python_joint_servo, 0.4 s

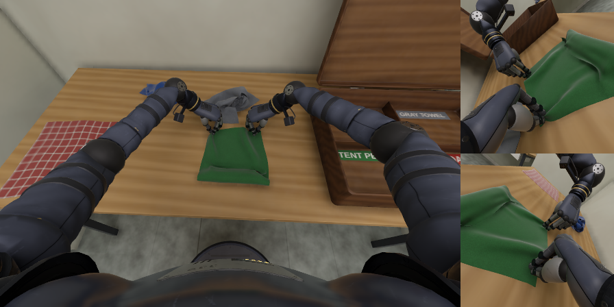R joints 65 26 -82 58 109 -56 -69, 602 -99 18, 0 2 -100, 8 100 2, 0, tips 14 42 125, 24 47 125, 6 49 125, -10 40 59, -21 39 54. L joints 54 15 -53 51 84 -72 -72, 608 70 18, 0 -2 -100, 1 100 -2, 0, tips 14 -37 126, 24 -47 125, 8 -50 127, -9 -40 59, -21 -40 54. Torso joints 724. Base. Head 0 58. Camera 119 0 621, 53 0 -85, 0 -100 0
right.servo_j([1.127, 0.458, -1.431, 1.014, 1.898, -0.971, -1.196])
right.gripper.move(0.000)
right.move_thumb(0.014, 0.042, 0.125)
right.move_index(0.024, 0.047, 0.125)
right.move_middle(0.006, 0.049, 0.125)
right.move_ring(-0.010, 0.040, 0.059)
right.move_little(-0.021, 0.039, 0.054)
left.servo_j([0.946, 0.268, -0.916, 0.888, 1.466, -1.252, -1.263])
left.gripper.move(0.000)
left.move_thumb(0.014, -0.037, 0.126)
left.move_index(0.024, -0.047, 0.125)
left.move_middle(0.008, -0.050, 0.127)
left.move_ring(-0.009, -0.040, 0.059)
left.move_little(-0.021, -0.040, 0.054)
torso.move(0.724)
base.move(0.000, 0.000, 0.000)
head.move(0.000, 1.011)

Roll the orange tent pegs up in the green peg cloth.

right.servo_j([1.146, 0.481, -1.427, 1.064, 1.887, -0.980, -1.156])
right.gripper.move(0.001)
right.move_thumb(0.015, 0.048, 0.123)
right.move_index(0.023, 0.046, 0.124)
right.move_middle(0.006, 0.047, 0.124)
right.move_ring(-0.010, 0.041, 0.057)
right.move_little(-0.021, 0.041, 0.051)
left.servo_j([0.952, 0.289, -0.912, 0.943, 1.463, -1.271, -1.220])
left.move_thumb(0.016, -0.052, 0.121)
left.move_index(0.022, -0.043, 0.123)
left.move_middle(0.006, -0.042, 0.123)
left.move_ring(-0.010, -0.041, 0.057)
left.move_little(-0.021, -0.041, 0.052)
head.move(-0.001, 1.011)
